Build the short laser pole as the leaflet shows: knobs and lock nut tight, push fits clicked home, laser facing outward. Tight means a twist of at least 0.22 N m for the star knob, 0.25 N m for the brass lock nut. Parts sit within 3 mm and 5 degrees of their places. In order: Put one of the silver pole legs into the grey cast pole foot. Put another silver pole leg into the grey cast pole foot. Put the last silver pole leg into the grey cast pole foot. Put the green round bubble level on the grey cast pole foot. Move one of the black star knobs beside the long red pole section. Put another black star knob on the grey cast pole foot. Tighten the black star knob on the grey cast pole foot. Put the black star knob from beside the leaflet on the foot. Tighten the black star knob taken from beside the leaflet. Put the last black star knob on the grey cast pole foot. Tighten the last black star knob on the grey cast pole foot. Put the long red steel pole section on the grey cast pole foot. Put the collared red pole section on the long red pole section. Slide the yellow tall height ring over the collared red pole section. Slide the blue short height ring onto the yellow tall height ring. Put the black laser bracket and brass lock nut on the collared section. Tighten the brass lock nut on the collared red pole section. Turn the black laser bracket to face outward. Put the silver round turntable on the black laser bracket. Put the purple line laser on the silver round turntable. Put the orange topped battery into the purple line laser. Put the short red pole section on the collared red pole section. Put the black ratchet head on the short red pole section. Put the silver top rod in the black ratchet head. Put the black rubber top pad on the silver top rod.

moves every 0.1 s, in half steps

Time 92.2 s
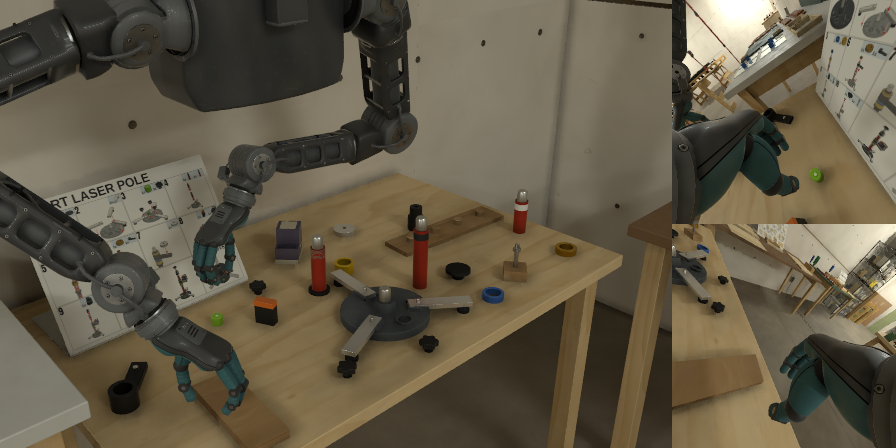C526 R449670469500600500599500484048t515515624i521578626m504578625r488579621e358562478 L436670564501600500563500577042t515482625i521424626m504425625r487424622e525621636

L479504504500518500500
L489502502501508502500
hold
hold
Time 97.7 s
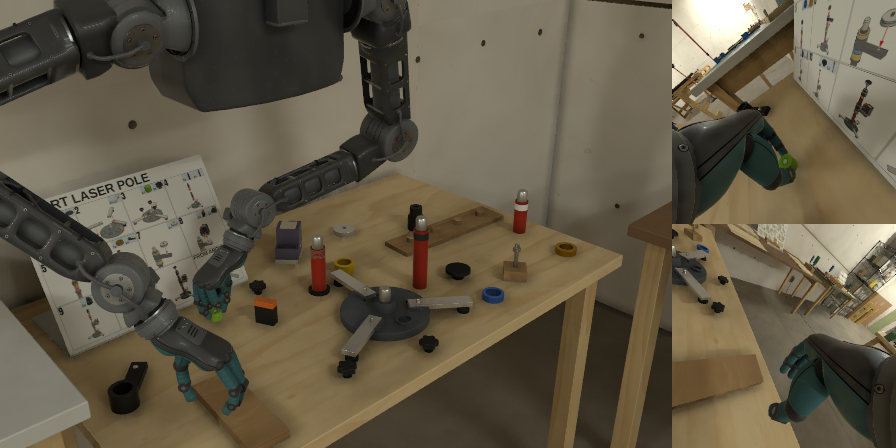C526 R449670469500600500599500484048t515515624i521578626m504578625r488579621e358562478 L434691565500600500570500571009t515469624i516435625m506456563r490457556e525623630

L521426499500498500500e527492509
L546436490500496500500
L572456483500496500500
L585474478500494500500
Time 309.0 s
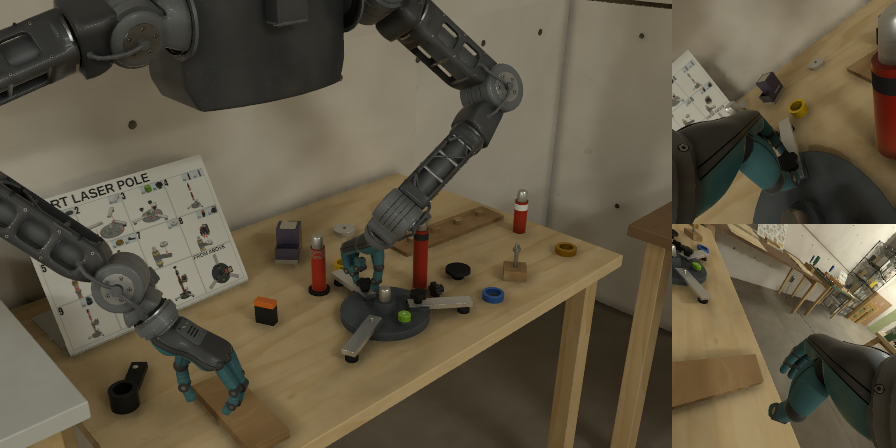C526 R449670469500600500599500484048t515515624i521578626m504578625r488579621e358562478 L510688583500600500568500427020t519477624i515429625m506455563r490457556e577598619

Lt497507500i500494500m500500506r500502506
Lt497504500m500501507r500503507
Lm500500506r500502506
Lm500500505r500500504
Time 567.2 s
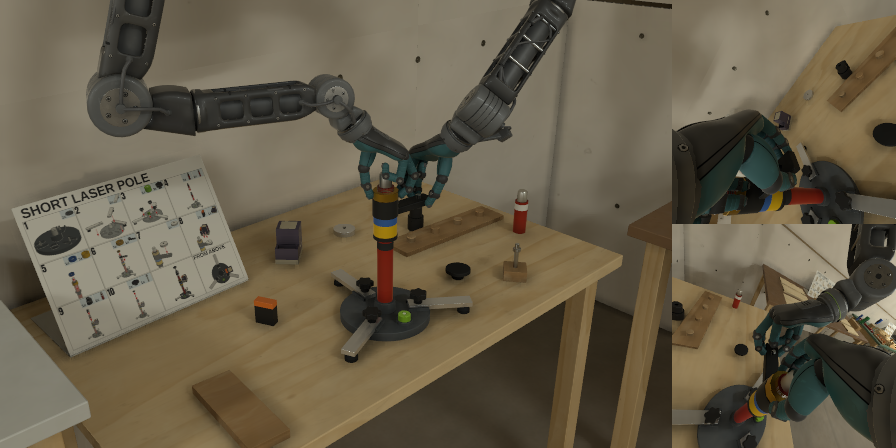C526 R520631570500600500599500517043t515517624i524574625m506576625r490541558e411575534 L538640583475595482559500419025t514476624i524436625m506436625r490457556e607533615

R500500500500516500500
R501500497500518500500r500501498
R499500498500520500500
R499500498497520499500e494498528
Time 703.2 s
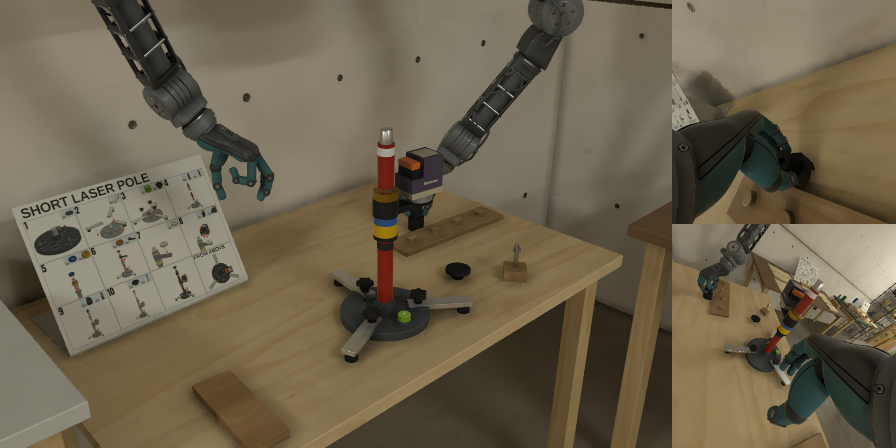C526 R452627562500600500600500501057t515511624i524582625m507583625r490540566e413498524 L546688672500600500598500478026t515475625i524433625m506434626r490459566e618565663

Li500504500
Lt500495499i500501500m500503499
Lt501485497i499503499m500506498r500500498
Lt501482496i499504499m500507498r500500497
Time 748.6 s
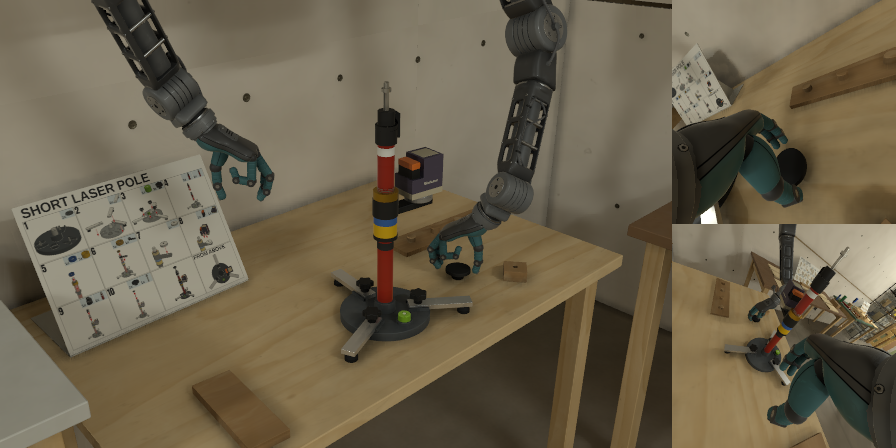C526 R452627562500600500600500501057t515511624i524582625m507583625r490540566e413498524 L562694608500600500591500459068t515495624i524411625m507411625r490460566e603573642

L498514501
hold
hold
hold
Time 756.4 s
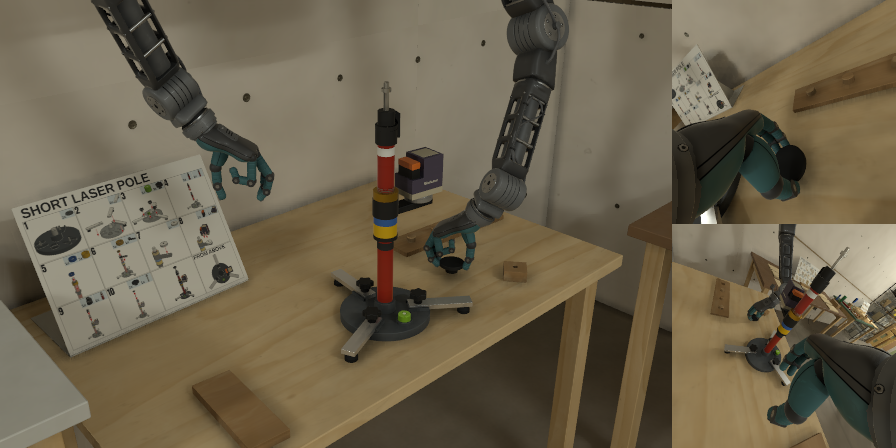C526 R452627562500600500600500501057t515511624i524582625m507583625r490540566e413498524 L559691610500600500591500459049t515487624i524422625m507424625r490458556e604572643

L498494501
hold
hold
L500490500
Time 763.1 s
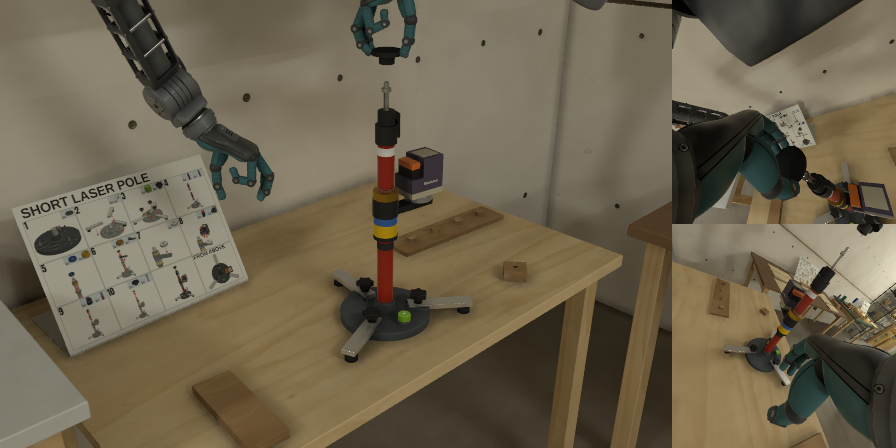C526 R452627562500600500600500501057t515511624i524582625m507583625r490540566e413498524 L519565569498600500591502458048t514486624i523423625m506424625r490457556e615539599

L499530503499500503500
L499528503
L500524500
L500516500
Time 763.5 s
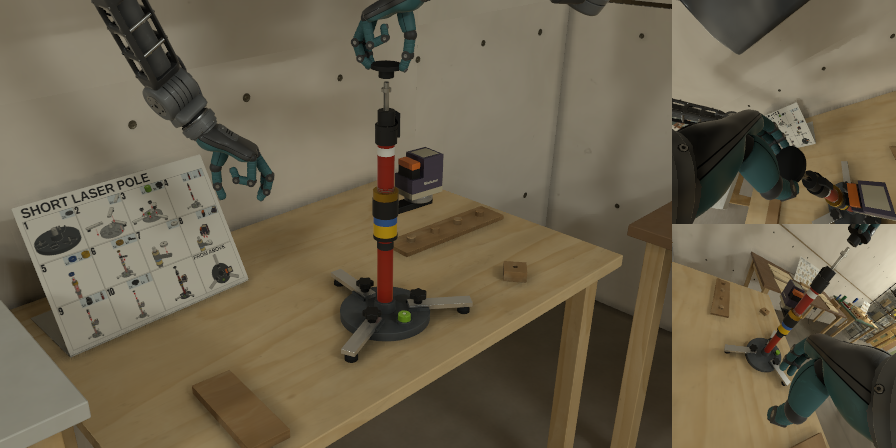C526 R452627562500600500600500501057t515511624i524582625m507583625r490540566e413498524 L519571569497600500591503458048t513486624i523423625m506424625r490457556e616542601

L502510499t502485498
L502506499
hold
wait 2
L500502500
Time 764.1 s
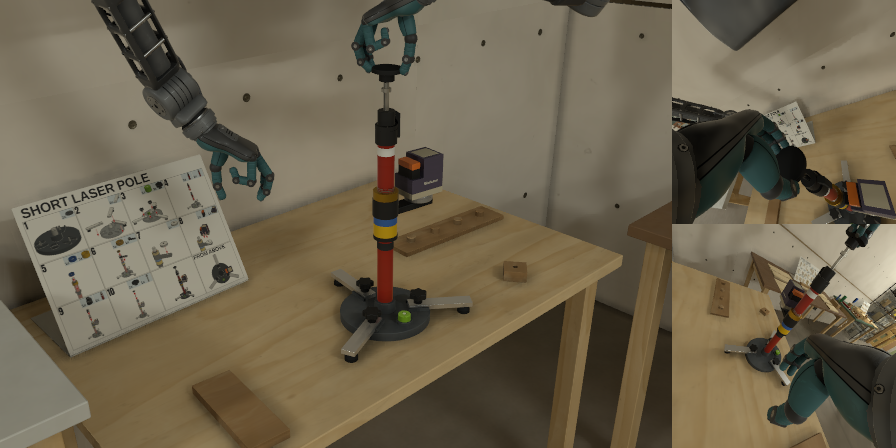C526 R452627562500600500600500501057t515511624i524582625m507583625r490540566e413498524 L519572569497600500591503458048t514486624i523423625m506424625r490457556e616543602

L500504500
L500504500
L500504500
L500506500
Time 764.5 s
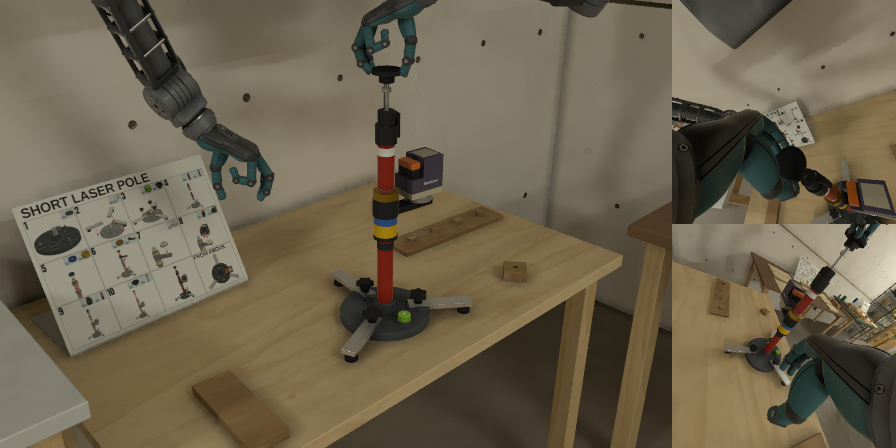C526 R452627562500600500600500501057t515511624i524582625m507583625r490540566e413498524 L519573569497600500591503458048t514486624i523423625m506424625r490457556e616543602

L499506498
L499504498
L500504500
L500506500
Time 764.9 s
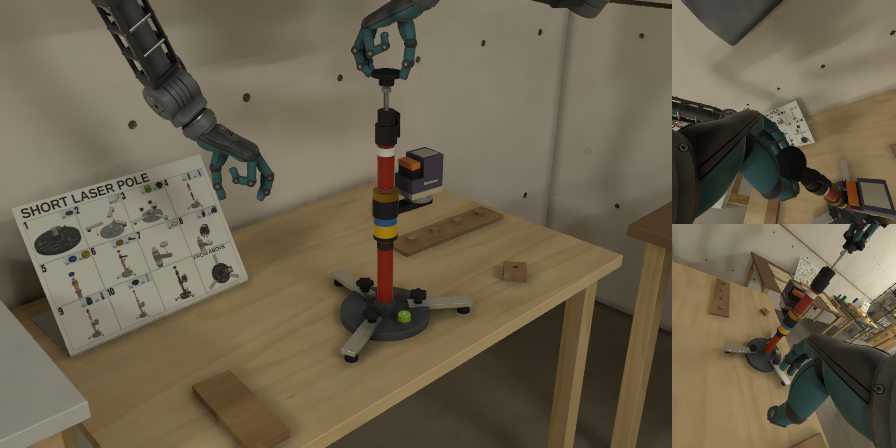C526 R452627562500600500600500501057t515511624i524582625m507583625r490540566e413498524 L519574569497600500591503458048t514486624i523423625m506424625r490457556e615543602

L500506500
L500504500
L500504500
L500504500
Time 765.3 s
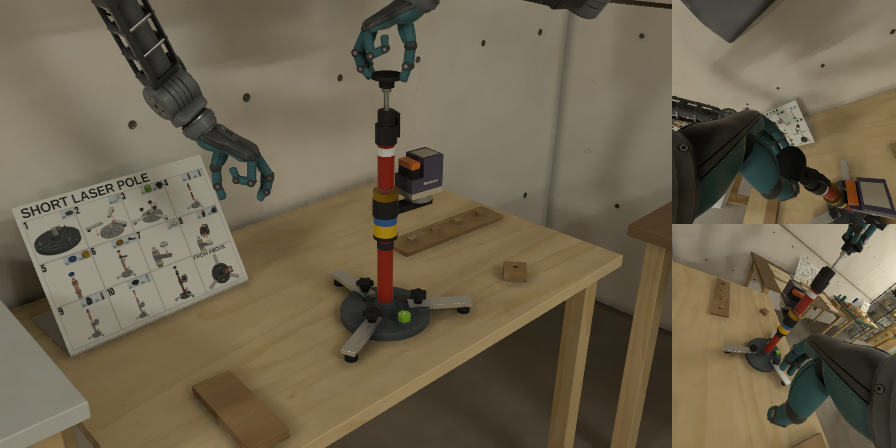C526 R452627562500600500600500501057t515511624i524582625m507583625r490540566e413498524 L519575569497600500591503458048t514486624i523423625m506424625r490457556e615544602

L500506500
L500500500
hold
hold
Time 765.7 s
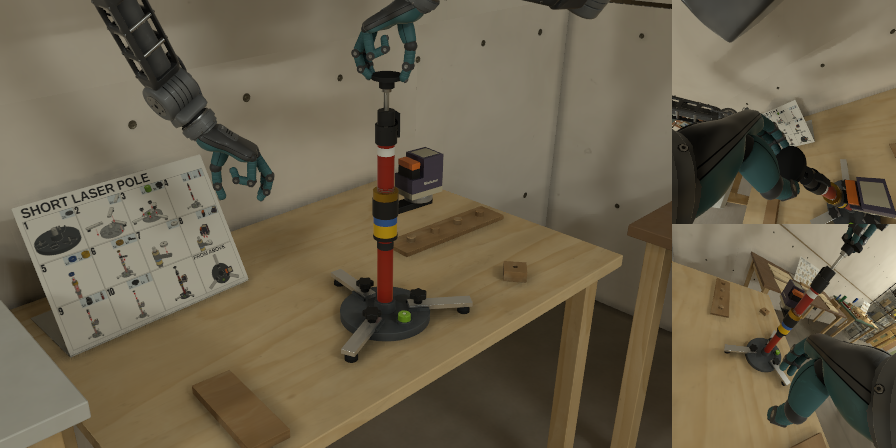C526 R452627562500600500600500501057t515511624i524582625m507583625r490540566e413498524 L519575569497600500591503458048t514486624i523423625m506424625r490457556e615544602

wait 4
L500502500
hold
L501504502
hold
L500506500
hold
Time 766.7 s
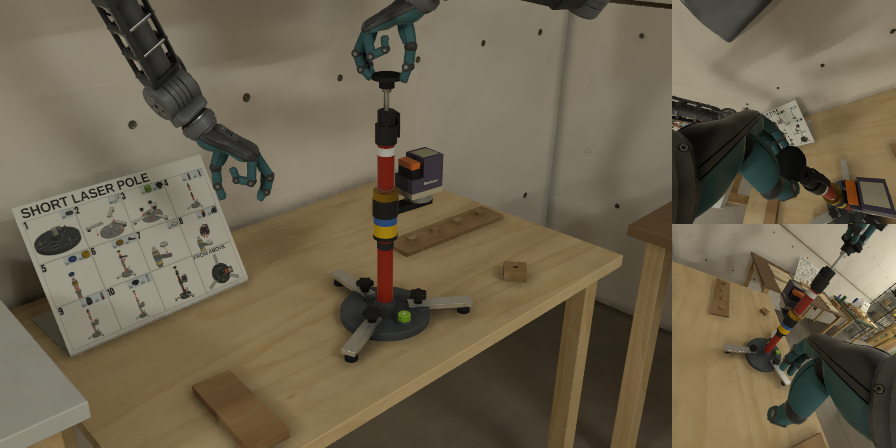C526 R452627562500600500600500501057t515511624i524582625m507583625r490540566e413498524 L519575569497600500591503458048t514486624i523423625m506424625r490457556e615544603

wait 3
L500502500
L501500502
L501498502
L500496500
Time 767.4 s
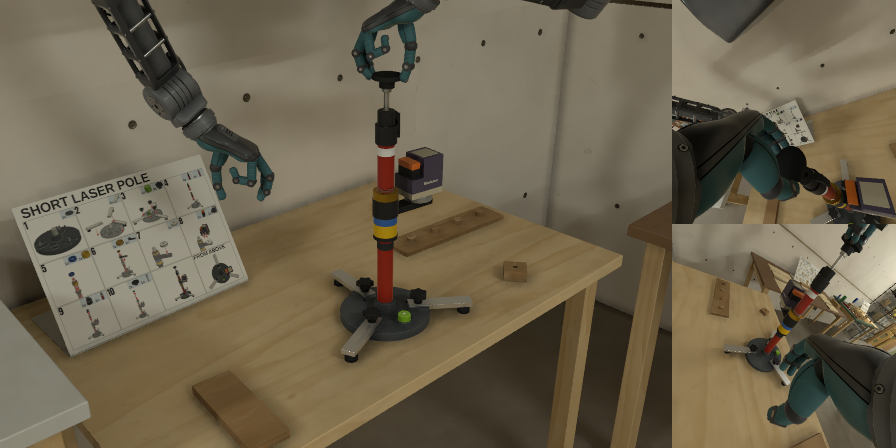C526 R452627562500600500600500501057t515511624i524582625m507583625r490540566e413498524 L519575569497600500591503458048t514486624i523423625m506424625r490457556e615544603

L499494498
L500492500
L500492500t502485498
L500492500
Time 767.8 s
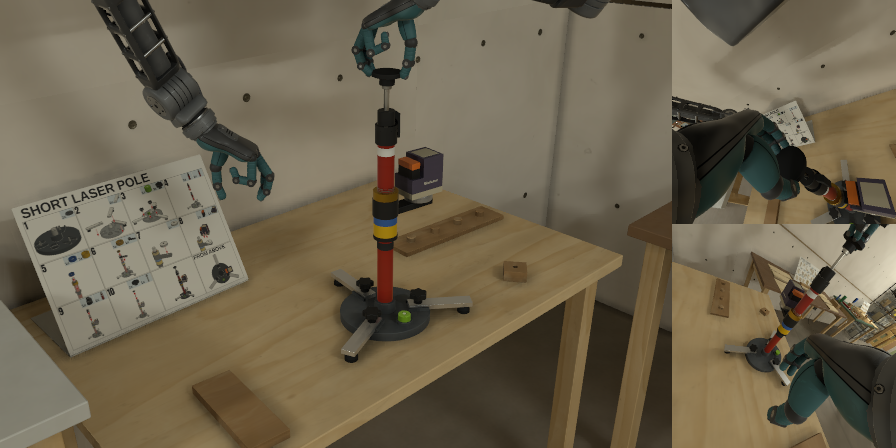C526 R452627562500600500600500501057t515511624i524582625m507583625r490540566e413498524 L519573569497600500591503458048t515486624i523423625m506424625r490457556e615543602

L500490500
L500490500
L498490501
L498490501
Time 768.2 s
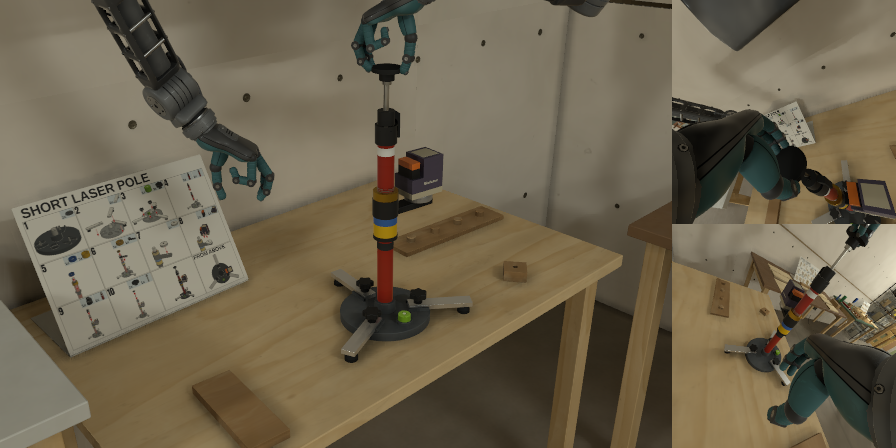C526 R452627562500600500600500501057t515511624i524582625m507583625r490540566e413498524 L519571569497600500591503458048t515487624i523423625m506425625r490457556e615543602

L500492500
L499494498
hold
L500498500
hold
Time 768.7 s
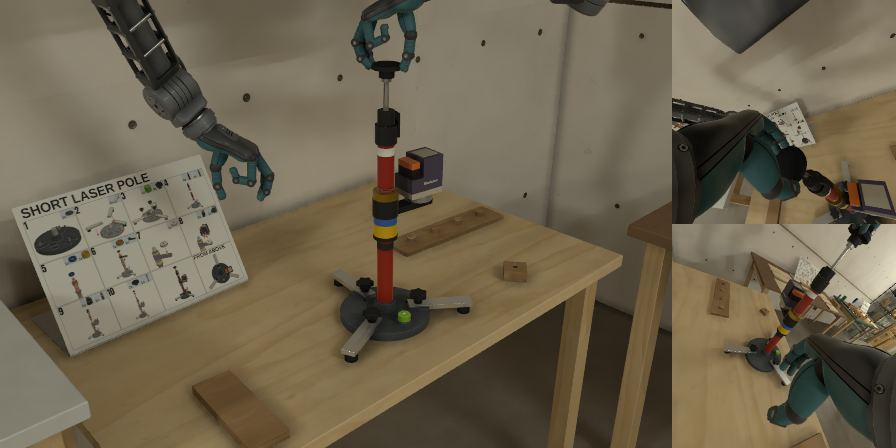C526 R452627562500600500600500501057t515511624i524582625m507583625r490540566e413498524 L519570569497600500591503458048t515486624i523423625m506425625r490457556e615542601

hold
hold
L500504500
L500508500
L500510500
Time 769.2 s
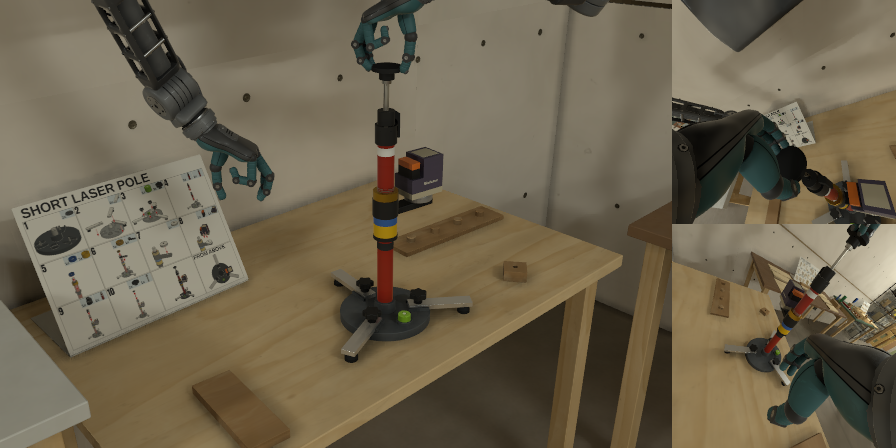C526 R452627562500600500600500501057t515511624i524582625m507583625r490540566e413498524 L519571569497600500591503458048t515487624i523423625m506425625r490457556e615542601

L500510500
L500510500
L501510502
L501510502
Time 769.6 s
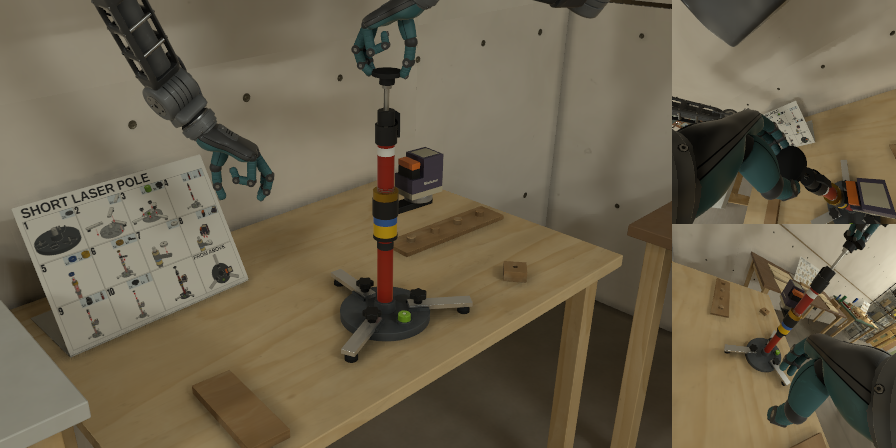C526 R452627562500600500600500501057t515511624i524582625m507583625r490540566e413498524 L519573569497600500591503458048t515486624i523423625m506425625r490457556e615543602

L501508502
L500508500
L500506500
L499504498t500485498
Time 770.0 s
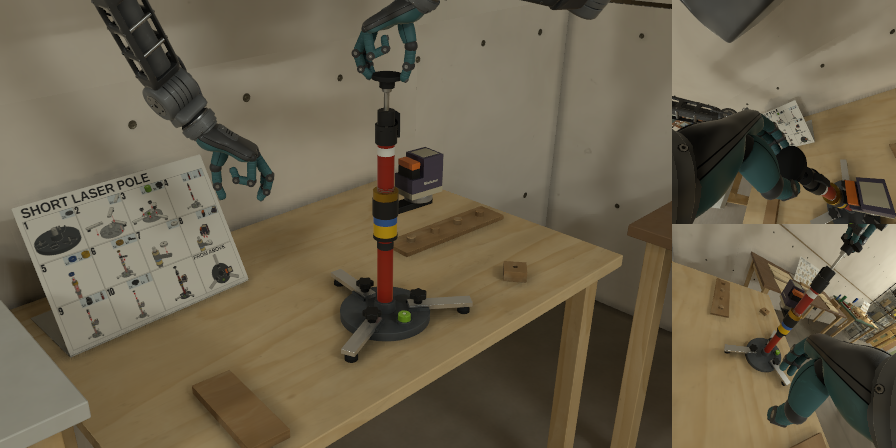C526 R452627562500600500600500501057t515511624i524582625m507583625r490540566e413498524 L519575569497600500591503458048t515486624i523423625m506425625r490457556e615544603

L499504498
L500506500
L501508502
L501508502
L501510502
L501512502
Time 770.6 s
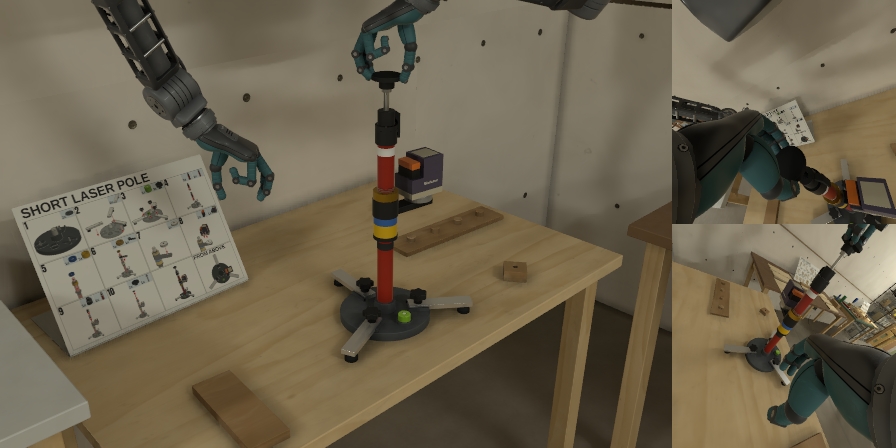C526 R452627562500600500600500501057t515511624i524582625m507583625r490540566e413498524 L519575569496600500591503458048t514487624i523423625m506425625r490457556e615544603

L501514502
hold
L500500500500500500500
hold
hold
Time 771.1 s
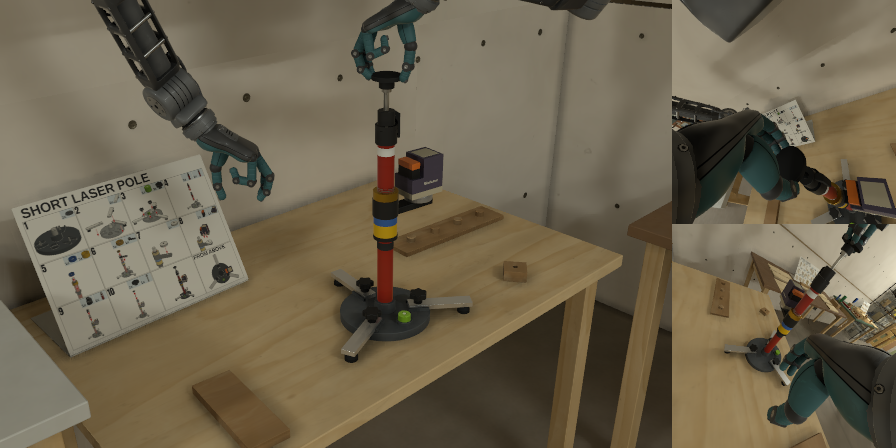C526 R452627562500600500600500501057t515511624i524582625m507583625r490540566e413499524 L519575569496600499591503458048t514487624i523423625m506425625r490457556e615544603

hold
L501502502
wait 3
L502504499502500499500
L502508499
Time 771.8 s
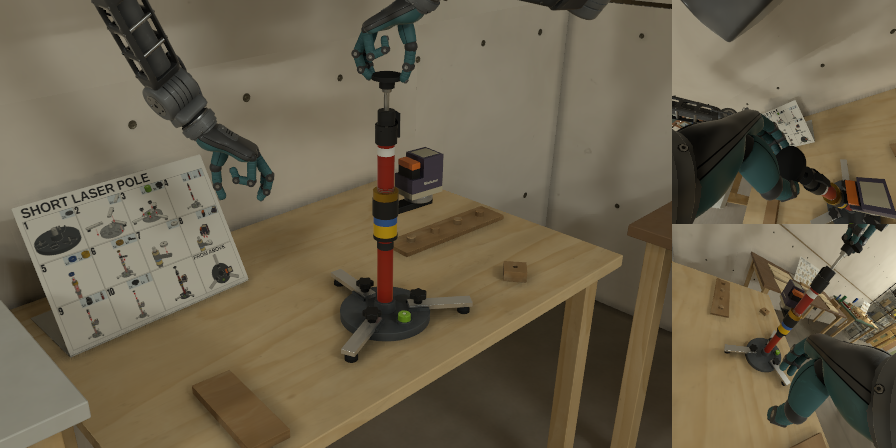C526 R452627562500600500600500501057t515511624i524582625m507583625r490540566e413498524 L519575569497600500591503458048t514487624i523423625m506425625r490457556e615544603

L500510500
L500514500
L501516502
L501518502
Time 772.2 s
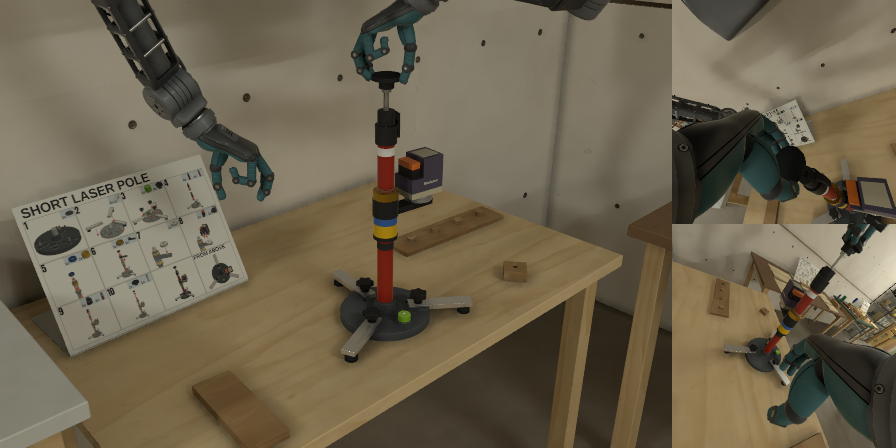C526 R452627562500600500600500501057t515511624i524582625m507583625r490540566e413498524 L519575569496600500591503458048t514487624i523423625m506425624r490457556e615544603

L501520502
L501520502
L504522502
L504522502
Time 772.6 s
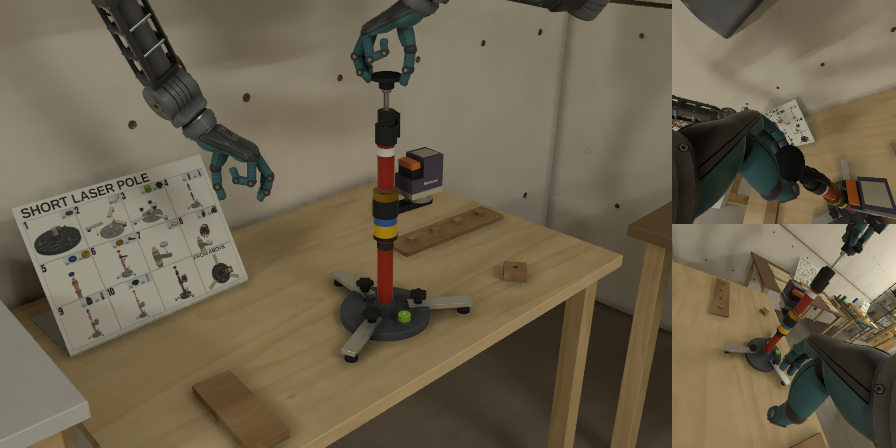C526 R452627562500600500600500501057t515511624i524582625m507583625r490540566e413498524 L519577569497600500591503458047t514487624i523424625m506425624r490457556e615544603

hold
Lt502487499i500509499m500506499
L499500498t501493500i500509499m500505500
Lt500493500i500510499
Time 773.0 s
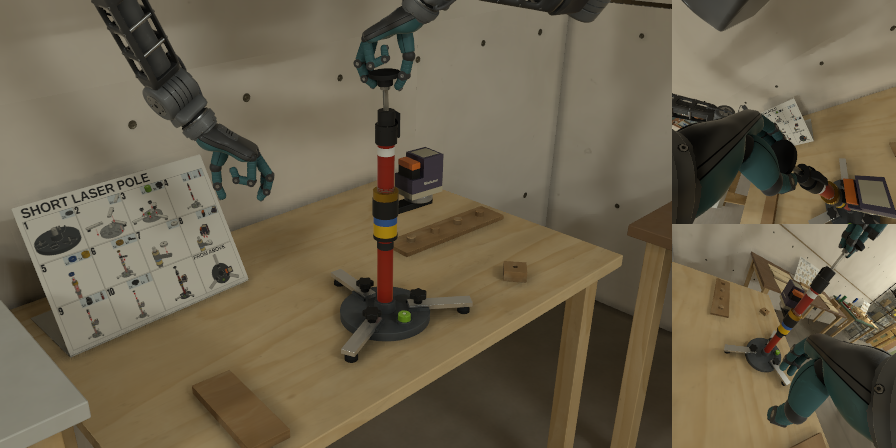C526 R452627562500600500600500501057t515511624i524582625m507583625r490540566e413498524 L519579569497600500591503458032t515478624i523429625m506433624r490457556e615545604

Lt500491499i499510499m500504500
Lt501488498
hold
Lt501494499i500504499m500501499
Lt500501500i500500499m500499500
Lt500503500i500498500m500497500
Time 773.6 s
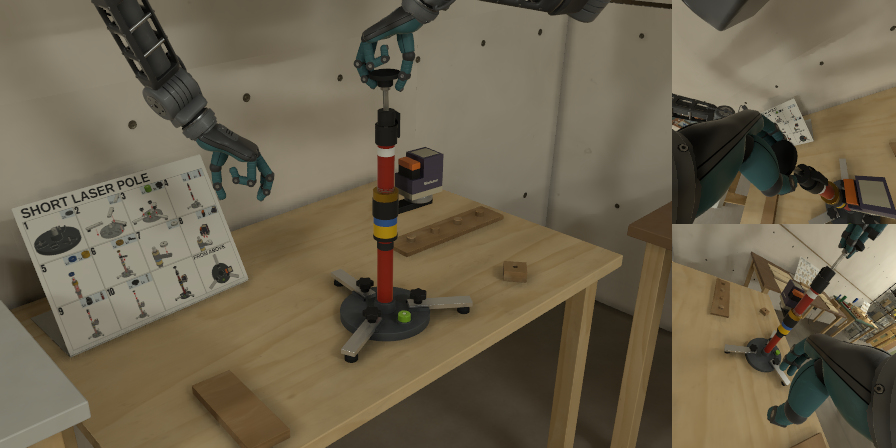C526 R452627562500600500600500501057t515511624i524582625m507583625r490540566e413498524 L519579569497600500591503458034t514480624i524428625m507433624r490457556e615545604

Lt500504500i500496500m500496500
Lt500511500i500488500m500485500r500501503
Lt501524500i500477500m500476501r500501505
Li500482501m500478501r500501505
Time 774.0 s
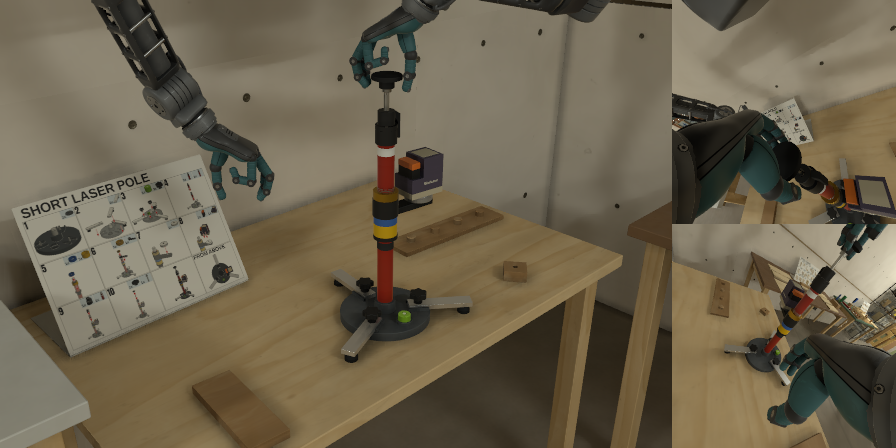C526 R452627562500600500600500501057t515511624i524582625m507583625r490540566e413498524 L519579569497600500591503458071t514497625i524410625m507413625r490458560e615545604

Lt501510500i500491500m500488500r500501505
Lt501500500r500501505
Lt500497500r500501504
hold
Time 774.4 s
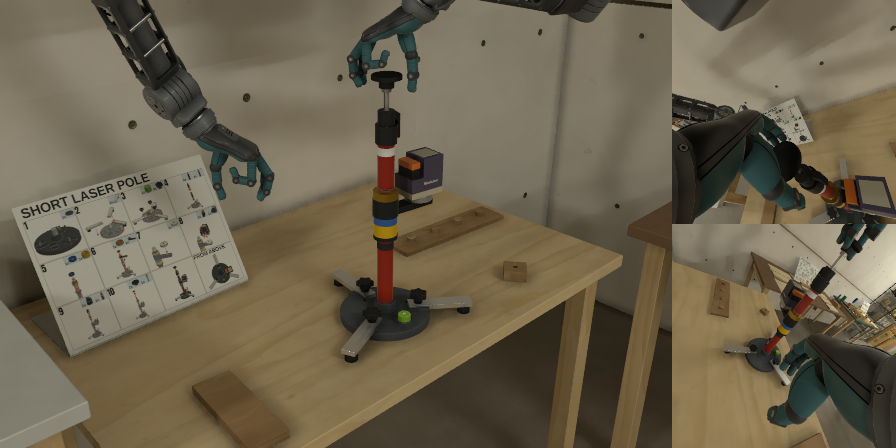C526 R452627562500600500600500501057t515511624i524582625m507583625r490540566e413498524 L519579569497600500591503458080t515501624i524406625m507406625r490459565e615545604

hold
hold
L500482500
L500462500499500498500
L502442499
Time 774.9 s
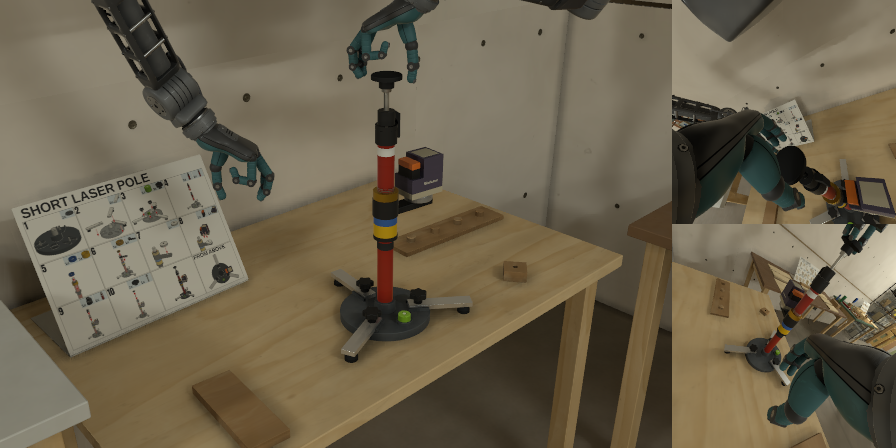C526 R452627562500600500600500501057t515511624i524582625m507583625r490540566e413498524 L519573569498600500591502458080t515501624i524406625m507406625r490459566e615544602

L506430501501500497500
L524442516500500496500
L546462528
L561482537502498499500
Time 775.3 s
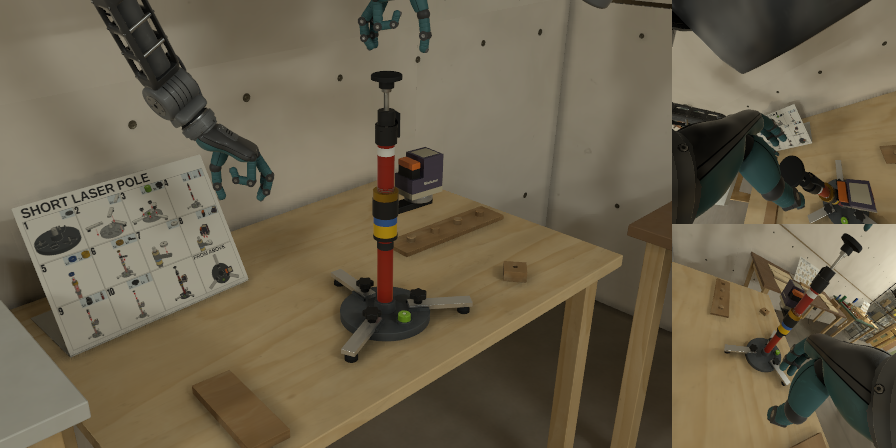C526 R452627562500600500600500501057t515511624i524582625m507583625r490540566e413498524 L526562573499600499591500458080t515501624i524406625m507406625r490459566e619539602

L567496539
L568506538
L564514535
L557530531
